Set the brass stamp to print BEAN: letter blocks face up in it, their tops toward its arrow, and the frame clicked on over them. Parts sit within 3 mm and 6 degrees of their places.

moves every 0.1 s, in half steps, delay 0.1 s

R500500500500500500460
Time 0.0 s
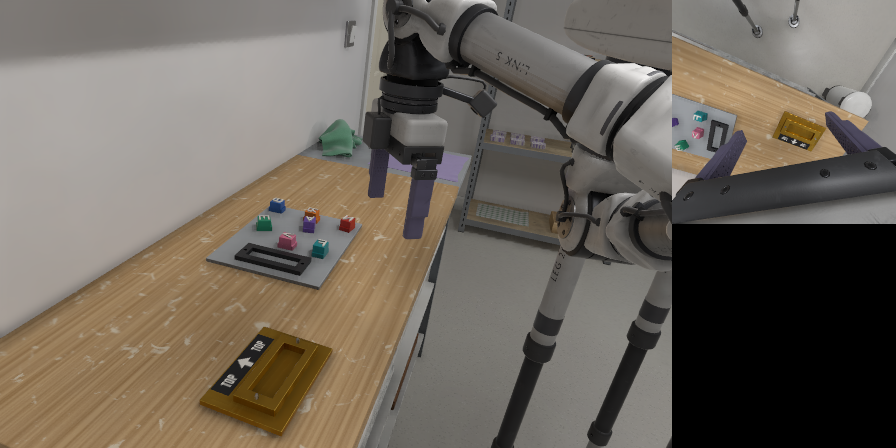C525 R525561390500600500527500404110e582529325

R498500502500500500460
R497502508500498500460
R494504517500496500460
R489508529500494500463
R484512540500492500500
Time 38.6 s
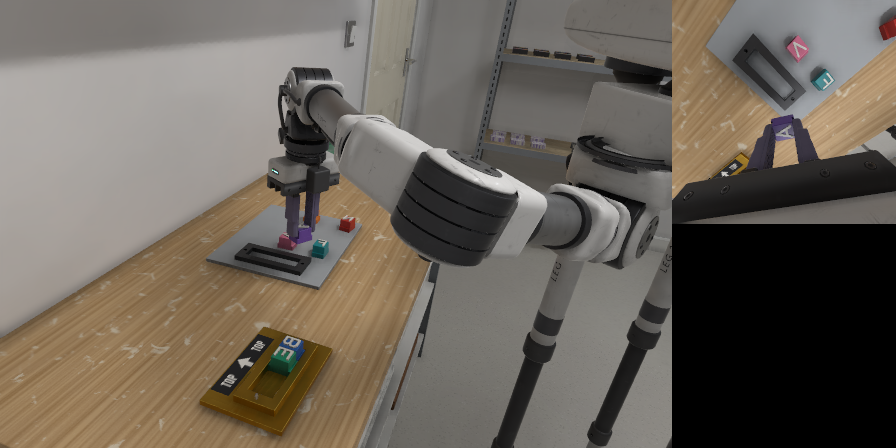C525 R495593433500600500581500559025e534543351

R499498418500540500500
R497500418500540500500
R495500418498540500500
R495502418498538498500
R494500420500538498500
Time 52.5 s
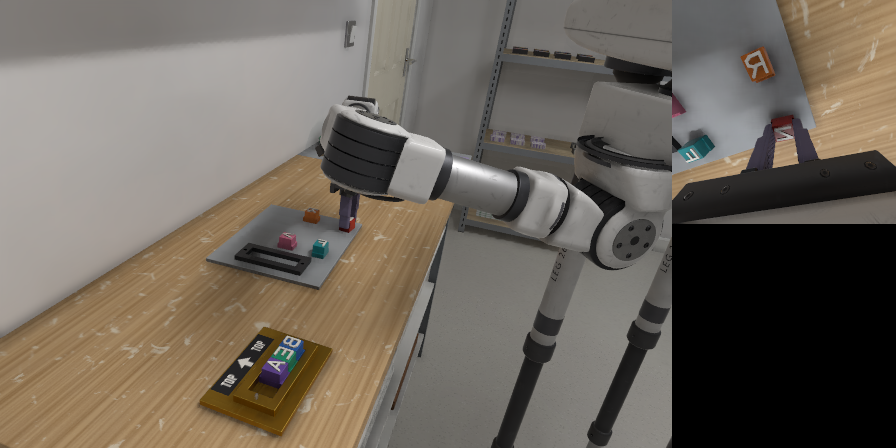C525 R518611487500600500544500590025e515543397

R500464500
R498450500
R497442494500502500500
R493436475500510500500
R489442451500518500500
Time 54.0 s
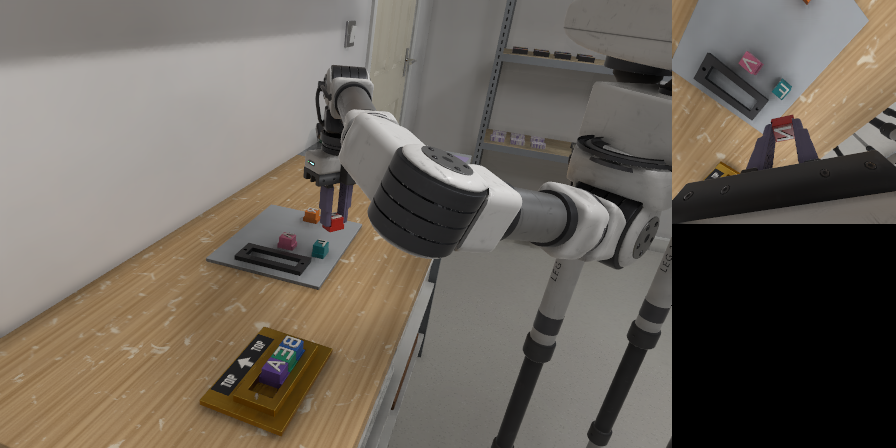C525 R508593444500600501585499553025e530546354

R476498408498532500500
R476498408498534500500
R476500408500534500500e555504444
R478500408500534500500e561490445
R478498408500532500500e559496450
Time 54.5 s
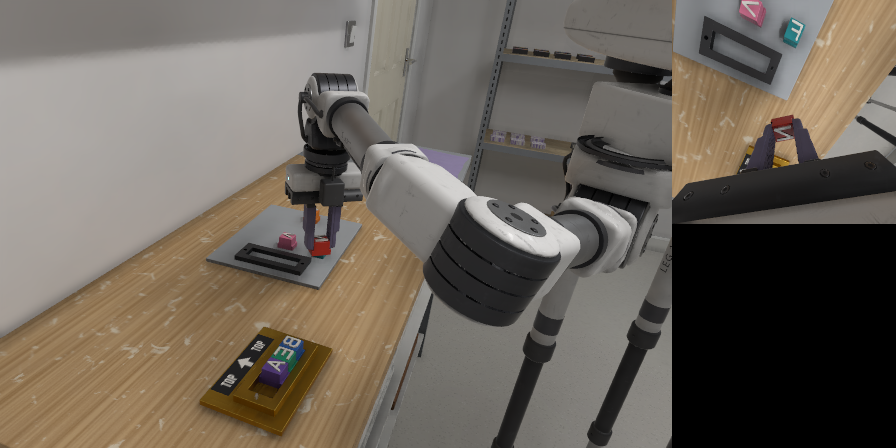C525 R502593421500600501596500527025e544548339

R479496410500532500500
R479498410500534500500e552500462
R477498412498534500500e553480468
R477498410498534500500
R476500408500534500500
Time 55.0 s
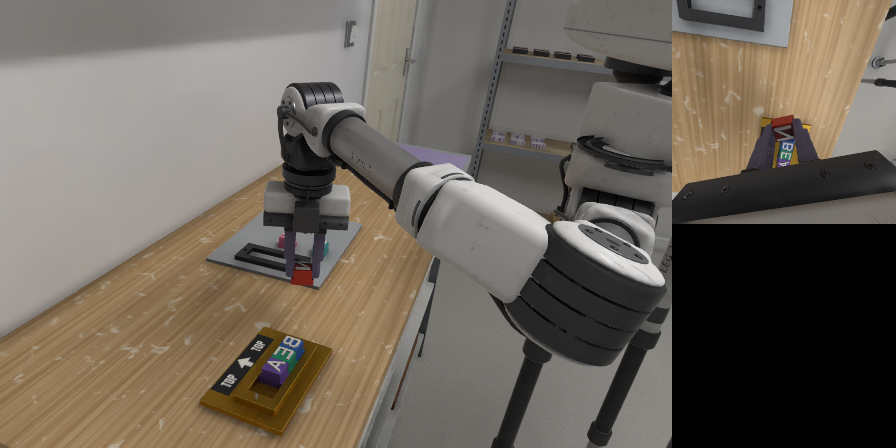C525 R497592398500600500600500498025e557547330

R476502406500534500500
R476502406498532500500e540496480
R478502408498532500500e541482484
R479504410500532500500e533490487
R482520427500522500500
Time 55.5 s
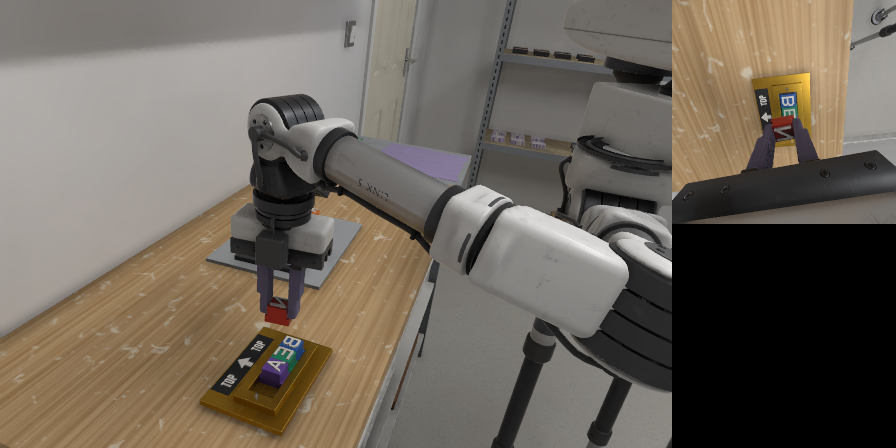C525 R491592375501600500595499470025e566548325

R487534449
R493542475
R499540490
R502530500
R500520502
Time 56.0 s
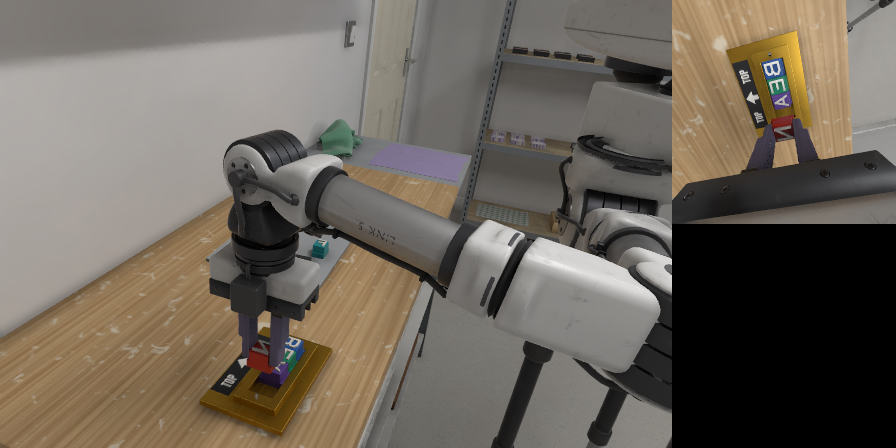C525 R489601366501600500593499464025e568552323

R500508502
hold
hold
R500500500
hold
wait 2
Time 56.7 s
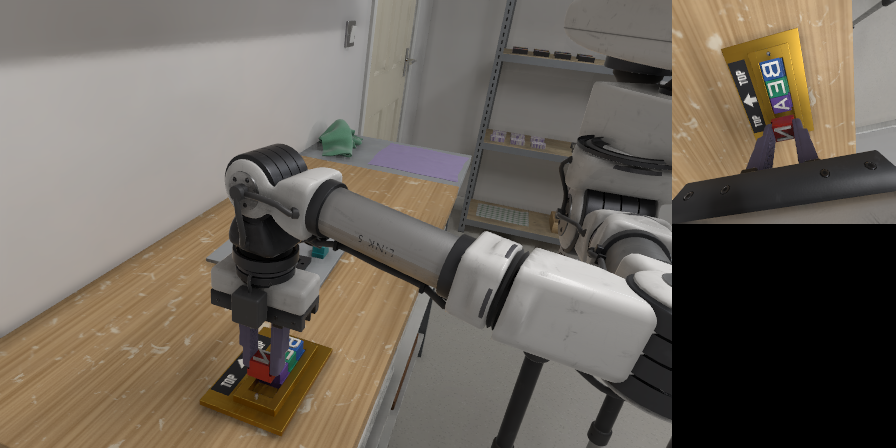C525 R489603366501600500593499464025e568553323

R500502500
R502504498
R502508498
R502510500
R502512500
R502514500
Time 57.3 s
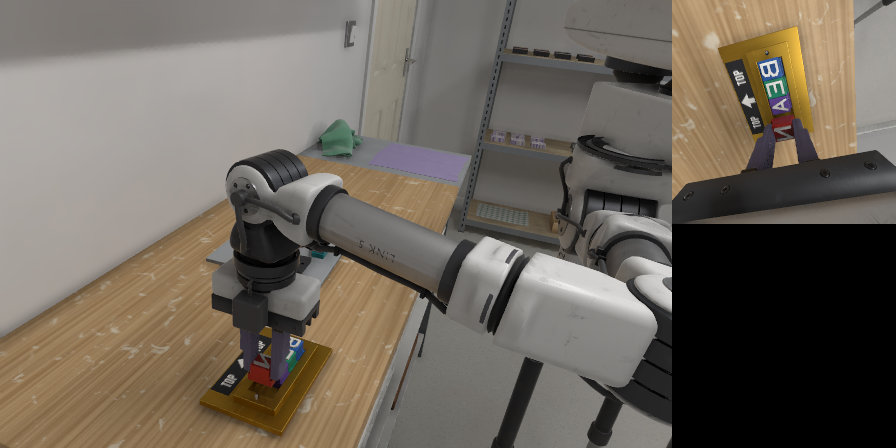C525 R490605366501600500593499464025e568554323

R502514500
R500512502
R500508502
hold
R500504500
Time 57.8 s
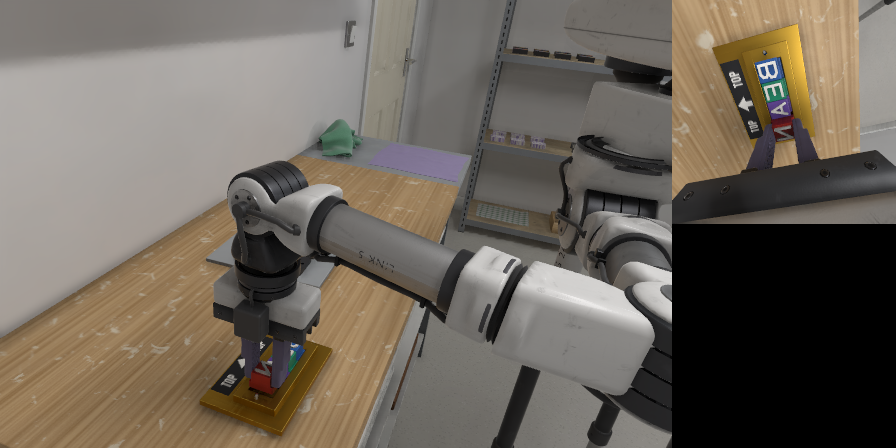C525 R490607366501600500593499464025e569555322

hold
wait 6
R500500502
hold
R500502502
R500504502
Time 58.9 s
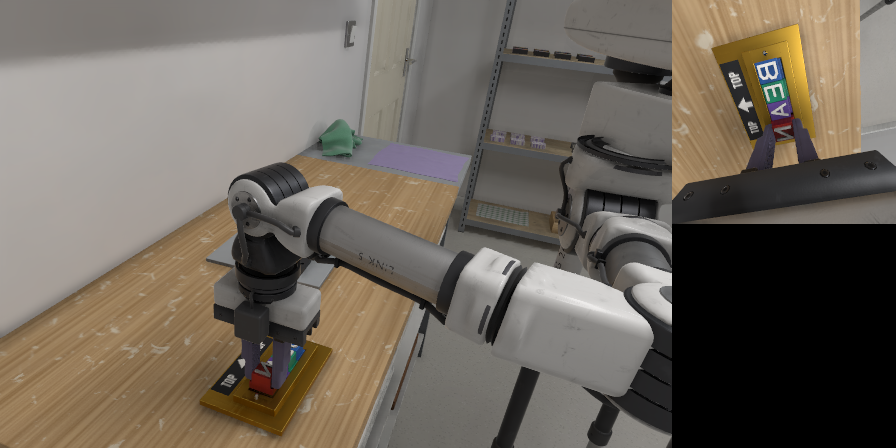C525 R490608366501600500593499464025e569555322

R498506502
R498508500
R500508500
R502508500
R500508500
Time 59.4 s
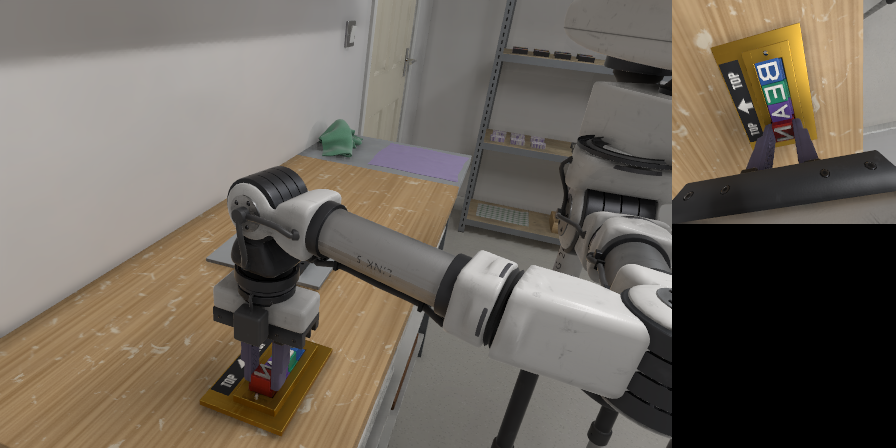C525 R490609366501600500593499464025e568556322

R500506500
hold
R500502500
hold
R500502500
hold
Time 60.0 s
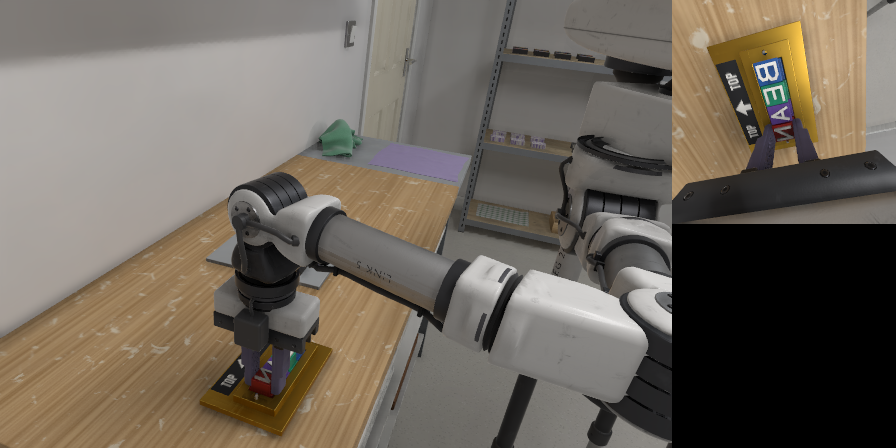C525 R490610366501600500593499464025e568557322

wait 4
R500500500500500500540
R500500500500500500540
R500500500500500500540
R500500500500500500538
hold
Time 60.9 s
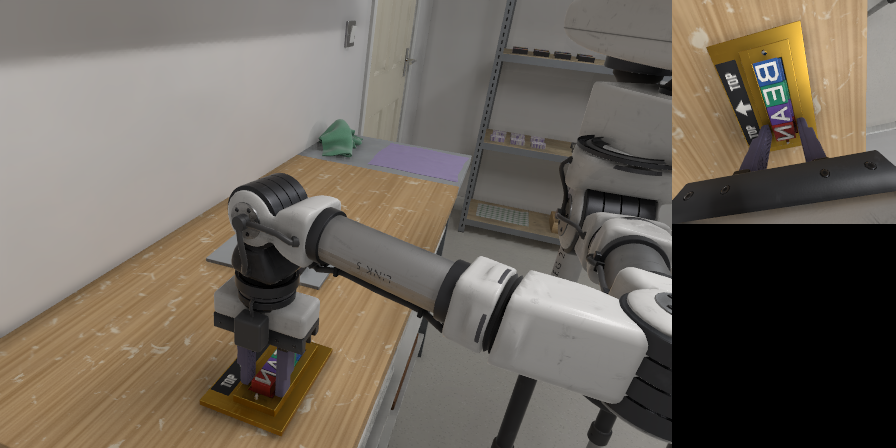C525 R490610366501600500593499464051e568557322

hold
hold
hold
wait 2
R500496500
R500490500
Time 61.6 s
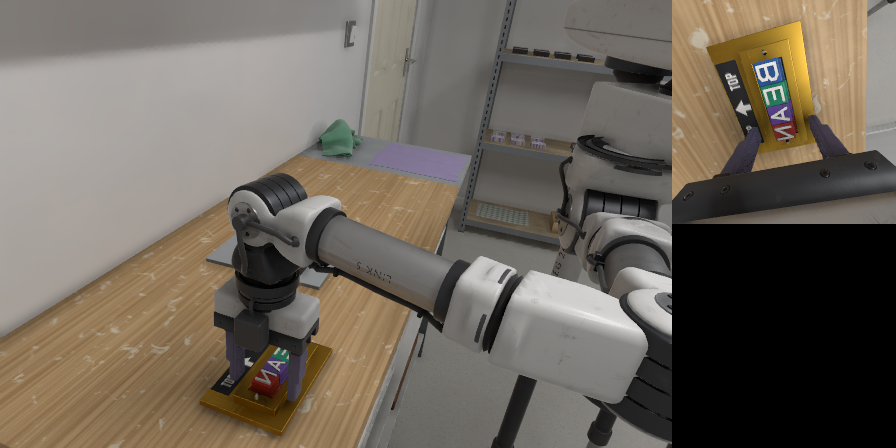C525 R490610366501600500593499464067e568557322

R500482500
R500474500
R500464500
R500454502
R499446512500492500500
